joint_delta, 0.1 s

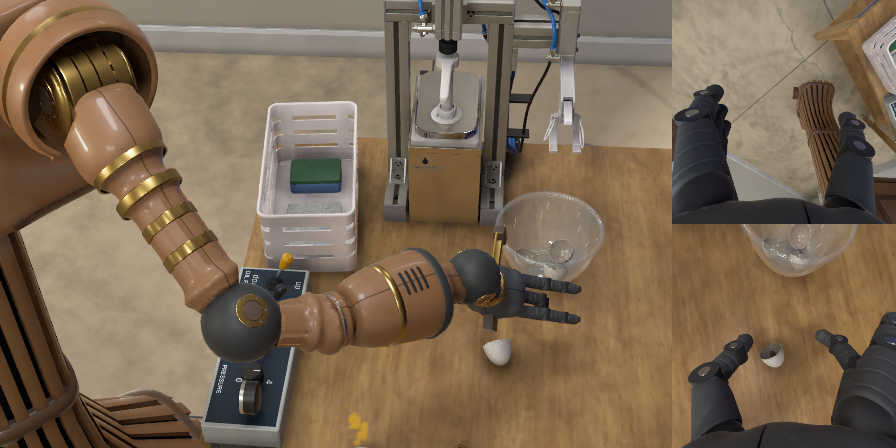R joints -8 58 81 -98 47 -148, 530 -564 888, 55 21 -81, 58 -79 20, 74, tips 0 -47 145, 23 102 130, 0 45 147, -23 102 129. L joints -10 141 120 133 -58 112, 436 370 1224, 0 0 -100, 0 -100 0, 126, tips 0 76 145, 23 -74 147, 0 -74 147, -23 -74 147. Torso joints 842. Camera -343 -1359 2197, 41 59 -69, 79 -61 -5

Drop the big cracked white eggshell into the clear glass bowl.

R486505470536524417501t500500500i500501499m500500500r500500500 L496506497505503495500
